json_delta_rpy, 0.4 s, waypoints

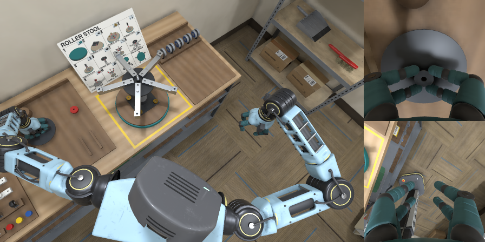R 404 -270 1126, 0 -1 -100, -12 -99 1, 36, tips 19 -26 131, 19 26 131, -19 26 131, -19 -26 131. L 273 700 792, 0 0 -100, 77 -64 0, 13, tips 19 14 108, 19 -16 108, -19 -11 108, -19 10 108. Base. Camera 83 10 1861, 36 -1 -93, 19 -98 9

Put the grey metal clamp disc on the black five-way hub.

{"right": {"position": {"x": 0.1, "y": 1.0, "z": 0.3}, "index": {"index_x": 0.0, "index_y": 0.4, "index_z": -0.1}, "middle": {"middle_x": 0.0, "middle_y": 0.1, "middle_z": -0.1}, "ring": {"ring_x": 0.0, "ring_y": -0.9, "ring_z": 0.0}}, "left": {"position": {"x": 1.2, "y": -2.0, "z": 8.6}, "rotation": {"roll": -0.3, "pitch": 0.1, "yaw": 0.0}, "grip": 0.00, "thumb": {"thumb_x": 0.0, "thumb_y": -8.0, "thumb_z": -5.0}, "index": {"index_x": 0.0, "index_y": 12.2, "index_z": -7.0}, "middle": {"middle_x": 0.0, "middle_y": 12.0, "middle_z": -8.0}, "ring": {"ring_x": 0.0, "ring_y": -11.1, "ring_z": -8.0}}, "base": {"forward": 0.0, "left": 0.2, "turn_left": 0.0}}
